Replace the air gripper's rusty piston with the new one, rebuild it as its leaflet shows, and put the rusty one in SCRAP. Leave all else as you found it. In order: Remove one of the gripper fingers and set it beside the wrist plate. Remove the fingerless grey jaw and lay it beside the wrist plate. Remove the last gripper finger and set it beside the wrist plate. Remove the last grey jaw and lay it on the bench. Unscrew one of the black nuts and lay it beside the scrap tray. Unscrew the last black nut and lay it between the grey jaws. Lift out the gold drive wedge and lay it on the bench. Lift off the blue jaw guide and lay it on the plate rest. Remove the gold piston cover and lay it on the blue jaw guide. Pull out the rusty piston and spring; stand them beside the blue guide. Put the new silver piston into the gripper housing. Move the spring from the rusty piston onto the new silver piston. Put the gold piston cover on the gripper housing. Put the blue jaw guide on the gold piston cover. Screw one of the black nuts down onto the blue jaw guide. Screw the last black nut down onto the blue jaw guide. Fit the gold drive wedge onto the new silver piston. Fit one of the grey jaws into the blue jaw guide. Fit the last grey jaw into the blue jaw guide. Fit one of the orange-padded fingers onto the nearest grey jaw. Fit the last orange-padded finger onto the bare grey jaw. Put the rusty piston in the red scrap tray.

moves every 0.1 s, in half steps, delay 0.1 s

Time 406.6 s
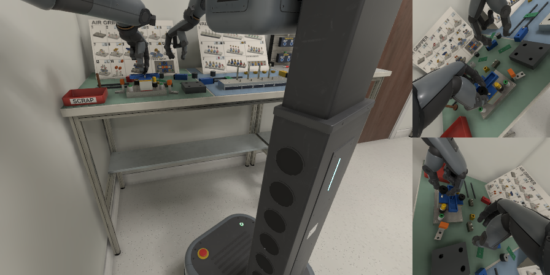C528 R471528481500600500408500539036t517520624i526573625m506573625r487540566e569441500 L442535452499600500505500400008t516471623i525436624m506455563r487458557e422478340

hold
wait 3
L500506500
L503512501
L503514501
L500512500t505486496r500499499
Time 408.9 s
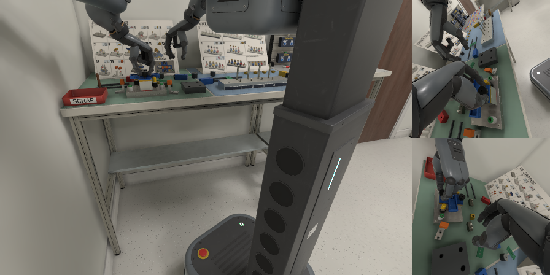C528 R472528481500600500408500539036t517520624i526573625m506573625r487540566e569441500 L443538453499600500415499448008t517470623i525436624m506455563r486457556e418472356

L501500502499616498500
L501500502499616498500e515512609
L502500499500614500500e518494605
L502500499498586501500
L500500500498540501500
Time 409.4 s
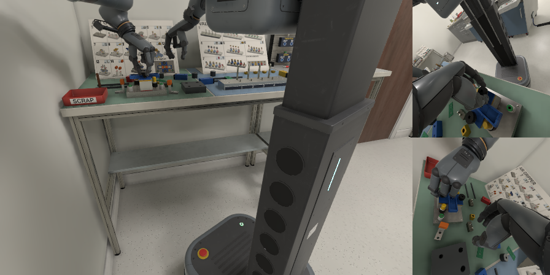C528 R471528481500600500408500539036t517520624i526573625m506573625r487540566e569441500 L443538453500600500409500542008t518470623i525436624m506455563r486457556e422474380

hold
hold
L500500500t501487497i499514496
L501498502t501494499i500507498
L502496504500494500500t501500500i500500499
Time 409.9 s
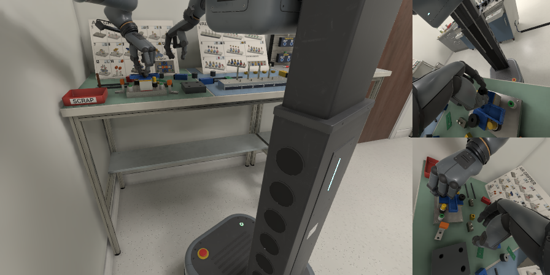C528 R471528481500600500408500539036t517520624i526573625m506573625r487540566e569441500 L443538453500600500411500546008t517471623i525436625m506455563r486457556e423475382

L500498504500454500500t501501500i500499500
L497498503500410500500t500502500i500499500e481492432
L496498500500390500500t500502500i500499500
R502498499 L497498497500388500500
L497500499500388500500e491474400
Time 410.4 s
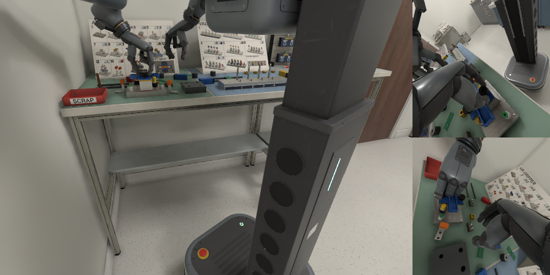C528 R471528480500600500408500539036t517520624i526573625m506573625r487540566e569441500 L442538453500600499404499473013t518473623i525432625m506455563r486457556e419473364

L497502499501388502500
L497502497501398502500
L498500494502412499500
L500500496502418499500t499497500i500499500m500501511r500503511e510508450
L503502497501418502500t499496500e517552452
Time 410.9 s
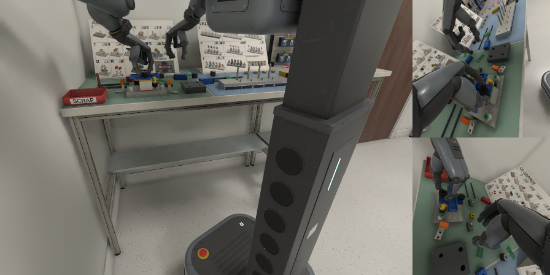C528 R472528481500600500408500539036t517520624i526573625m506573625r487540566e569441500 L442538453500600499461499408013t518473623i525431625m506456566r487458558e419467346

L503502497501416502500e527590461
L501500497503434501500t500501500e527582476
R500500500 L499498498503468501500t501497499i500505499r500500499
L498500501501514502500t501491498i499511498m500500497r500500497
L499502503498556501500t501486496i499515496
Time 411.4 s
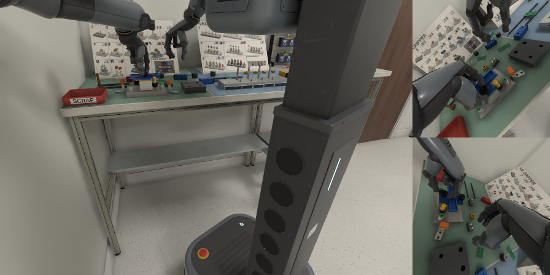C528 R472528481500600500408500539036t517520624i526573625m506573625r487540566e569441500 L442538452500600500499500400009t517470623i525432625m506456574r487460566e423480340

L499502503498580501500t501488497m500500497r500500497
L496502502500588500500t501488496m500500497r500500497
L497500503502592499500m500500497r500500497e489494548
L499500503501598497500m500500497r500500497
L502500504499606498500m500500497r500500497
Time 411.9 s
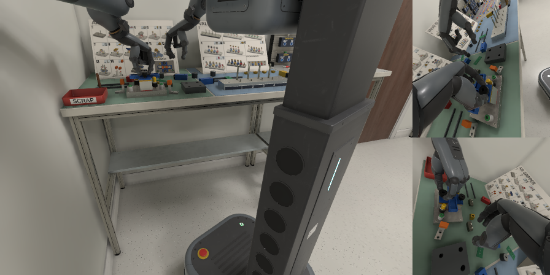C528 R472528481500600500408500539036t517520624i526573625m506573625r487540566e569441500 L442538453499600500428499431007t517468622i525433624m506456569r487460561e419475351

L502498504499612498500
L503498503499614498500t502489497m500500497r500499498
L505498502499616498500e513506609
L505498502499616498500e517490608
L505498502500590500500t501494499i499506499
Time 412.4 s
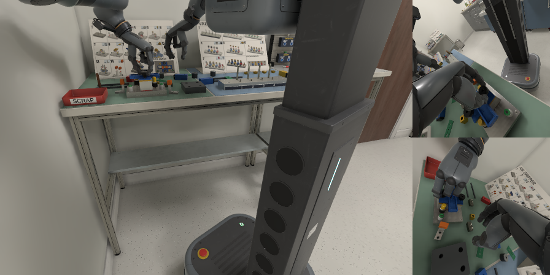C528 R471528481500600500408500539036t517520624i526573625m506573625r487540566e569441500 L442538454500600500404500527007t516469622i525434624m506456565r487459558e422478377

L504498500500548500500t500499500i500499500m500500501r500501501
L502500499498490501500t500501500i500499500
L499500498498434501500i500498500
L497500497500398500500e479494413
L496500495500386500500
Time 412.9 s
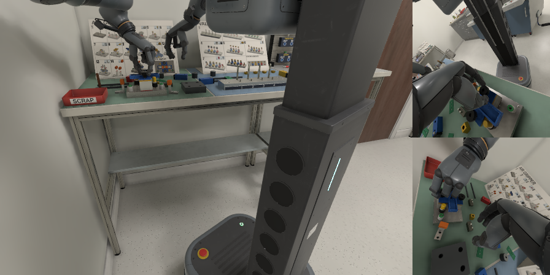C528 R471528481500600500408500539036t517520624i526573625m506573625r487540566e569441500 L442538454499600500400499505011t516471623i526431625m506456566r487460559e421477372

L496500495500386500500i500501500
L498500494500386500500
L498500496501390502500
L498500496501402502500
L499500498502412499500t500501501i500501500m500500509r500500508
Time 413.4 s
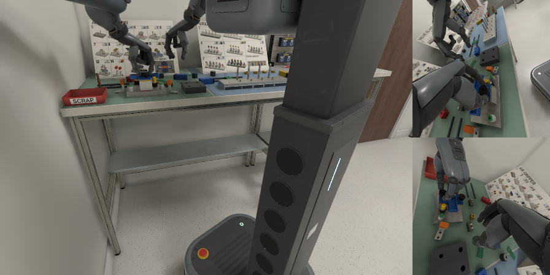C528 R472528481500600500408500539036t517520624i526573625m506573625r487540566e569441500 L442538453499600498443498418010t516470623i526431625m506456566r487460559e419472348

L503502497502412499500t501502501i500502500e519538447
L503502497501408502500t501497500i500506499m500500506r500499505e526570459
L500500496501424502500t501489497i499512497m500500498r500499498
L499498498503462503500t502485496i499515496r500500497
L498500501503508501500t502487496i499515495m500500497r500500497
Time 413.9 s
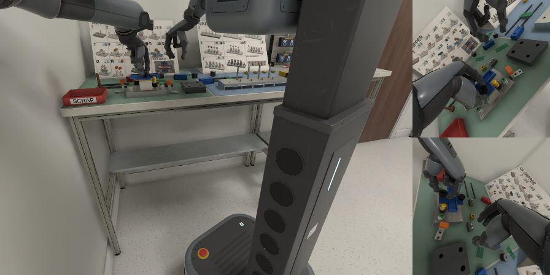C528 R472528481500600500408500539036t517520624i526573625m506573625r487540566e569441500 L442538452501600499504499400008t516469623i525433625m506456572r487459564e423481340

L499500503500552500500i499515495m500500497r500500497
L496500502500580500500i499514496m500500497
L496500502500588500500t502487496m500500497r500500497
L497500503500590500500m500500497r500500497
L499500503500596500500i499515495m500500497
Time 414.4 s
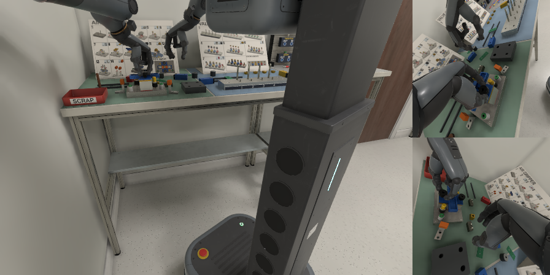C528 R472528481500600500408500539036t517520624i526573625m506573625r487540566e569441500 L442538453499600499443499418007t517468623i525434625m506456567r487459559e420474347

L502498504501606497500
L502498504501614497500m500499498r500499498
L503498503499616498500
L505498502499616498500e512504612
L505498502499616498500m500499499r500498499e515488610
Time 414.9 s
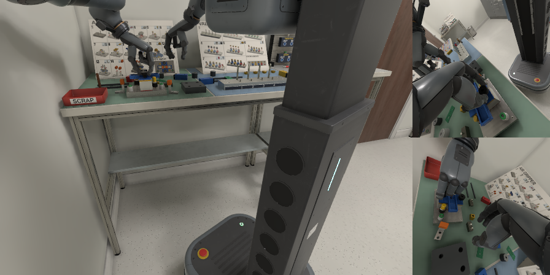C528 R471528481500600500408500539036t517520624i526573625m506573625r487540566e569441500 L442538454500600500400500504007t516469623i525434625m506455564r487459557e421479371

L505496502500594500500
L504496500500550500500
hold
hold
hold
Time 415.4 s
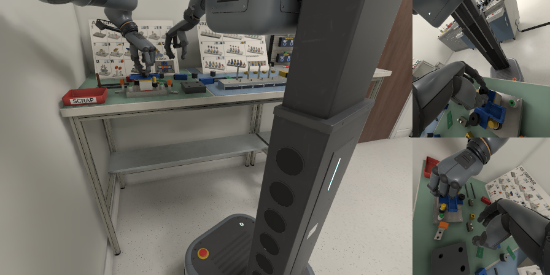C528 R471528481500600500408500539036t517520624i526573625m506573625r487540566e569441500 L443538454500600500411500545008t516469623i525434624m506455563r486457556e423477381

L502498499498502501500t502493498i500508498
L502498499498494501500t500499500i500501500
L499498498500454500500t500501500i500499500
L497498499500412500500t500501500i500498500e481496428
L497500497500392500500t500501500i500498500
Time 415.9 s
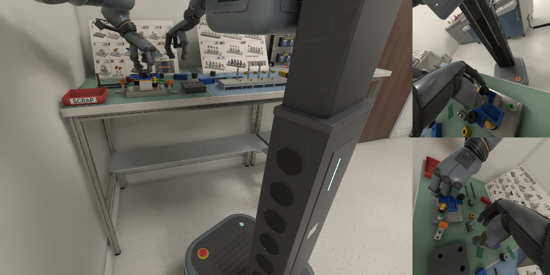C528 R472528481500600500408500539036t517520624i526573625m506573625r487540566e569441500 L443538454500600499401500514011t516471623i525432625m506455563r486457556e421477374

L496500495500388500500t501501500
L496500495500386500500e491480395
L497500497501388502500
L498502496501398502500i500501500
L500502496503408501500
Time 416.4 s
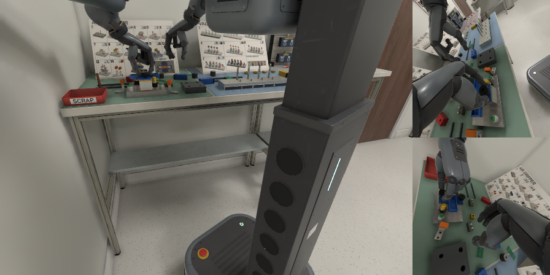C528 R472528481500600500408500539036t517520624i526573625m506573625r487540566e569441500 L442538453499600498436498424013t517472623i526431625m506455563r486457556e419472350

L500502496503412501500t500497501i500501500m500502512r501503511e514516444
L503502497500412500500e523560451
L501500497501414502500t500499500
L499498498503442501500t501498499i500505499m500499502r500500502
L498500501503480501500t501490497i499513497m500500497r500500498
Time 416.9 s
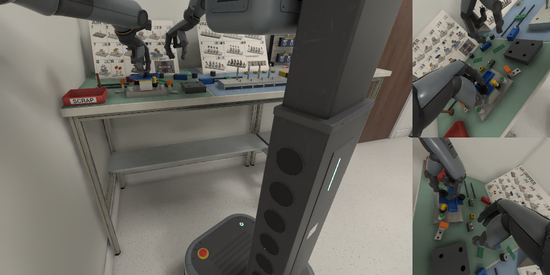C528 R472528481500600500408500539036t517520624i526573625m506573625r487540566e569441500 L442538452501600500503500400009t517470623i525432625m506456575r487460567e423481340

L499502503501528502500t502485495i499517495r500500497
L499502503500566500500m500500497r500500497
L496502502500584500500m500500497r500500497
L496500502500588500500m500500497r500500497
L499500503500588500500m500500497r500500497
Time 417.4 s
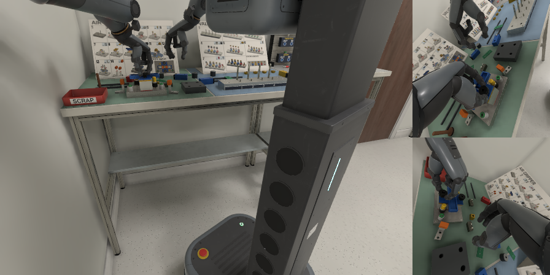C528 R472528481500600500408500539036t517520624i526573625m506573625r487540566e569441500 L442538453499600500452499412007t516468623i525434625m506456570r487460562e420474345

L499500503499596498500m500500497r500500497
L501500502501606497500
L502498504501614497500m500500497r500499497
L503498503499616498500e508512609
L505498502500616500500e513500609
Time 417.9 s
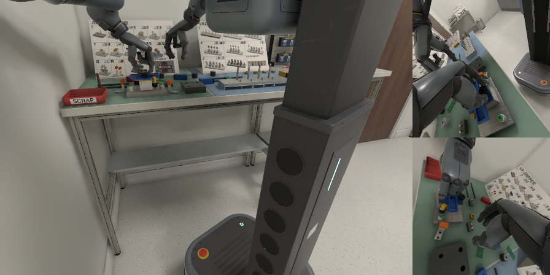C528 R471528481500600500408500539036t517520624i526573625m506573625r487540566e569441500 L442538454500600500402500479007t516468623i525434625m506456566r487459558e420478361

L505498502500614500500t503488497i499514496m500499498r500499499e517488603
L504498500500582500500t501495499i499506499m500500499
L502498499498536501500t500500499i500499500m500500501r500500501
L499500498498478501500t499500500r500501501
L497500499498424501500t499501500i500498500
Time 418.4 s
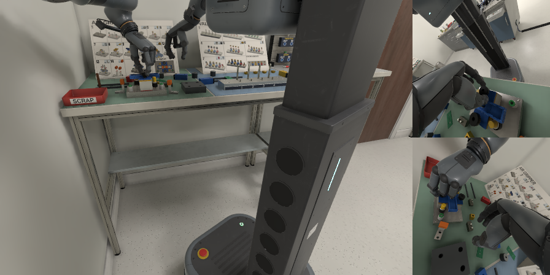C528 R472528481500600500408500539036t517520624i526573625m506573625r487540566e569441500 L443538454500600500407500537010t516470623i525433625m506456565r487459558e423477380

L497500497500394500500t500501500i500498500e480494409
L496500495500388500500t501501500
L496500495500386500500
L498500496501386502500t500501500
L498500496501394502500i500501500e500466416
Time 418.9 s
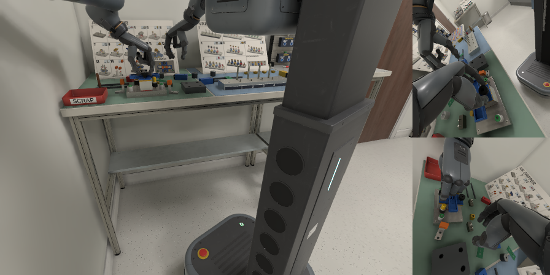C528 R471528481500600500408500539036t517520624i526573625m506573625r487540566e569441500 L442538453499600499419498441012t516472623i526430625m506456566r487459558e419474355

L498500496502406499500
L501500497502412499500t501499501i500501500m500500509r500501509e511506443
L503502497501412502500t501497501i500501500e522552448
L503502497501410502500
L501498497503430501500t501498499i500504499
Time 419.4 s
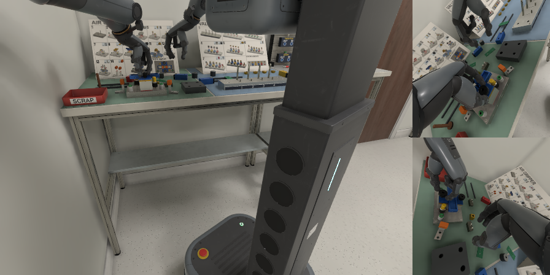C528 R472528481500600500408500539036t517520624i526573625m506573625r487540566e569440500 L442538452501600498490498400010t516470624i525431625m506456574r487460566e422478341

L498498501503466503500t501492498i499510498m500500498r500499498
L497500503501514502500t502487496i499516496m500500497r500500497
L499502503500558500500t502486496i499516496m500500497r500500497
L496502502500582500500t502485496m500500497r500500497
L496502502500586500500m500500497r500500497
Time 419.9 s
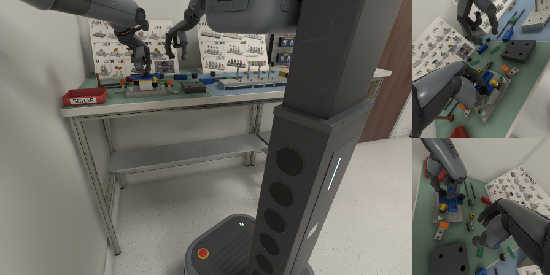C528 R472528481500600500408500539036t517520624i526573625m506573625r487540566e569440500 L442538453500600500478500402007t516469623i525434625m506456571r487460564e422477341

L496502502499588498500m500500497r500500497
L499502503499594498500i499515495m500500497r500500497
L500500504501604497500
L502500504501612497500m500500497r500499497
L503500503501616497500
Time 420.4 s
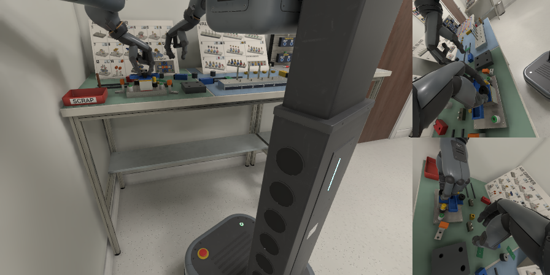C528 R471528481500600500408500539036t517520624i526573625m506573625r487540566e569440500 L442538453500600500407500463007t516468623i525434625m506456567r487459559e419477360

L503500503499616498500m500500497e513508609
L505500502500614500500m500499498r500499499e515488609
L505498502500594500500
L503498501498550501500
L502500499498516501500
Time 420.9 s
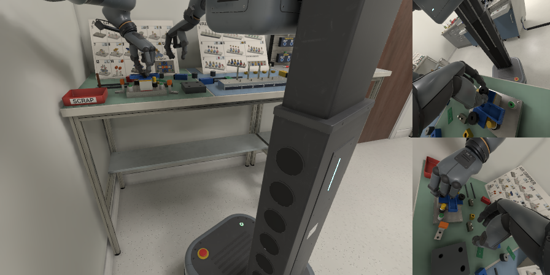C528 R472528481500600500408500539036t517520624i526573625m506573625r487540566e569441500 L443538454500600500410500544007t516468623i525434625m506455564r487458557e423476382

L502500499
hold
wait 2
L504500500
hold
hold
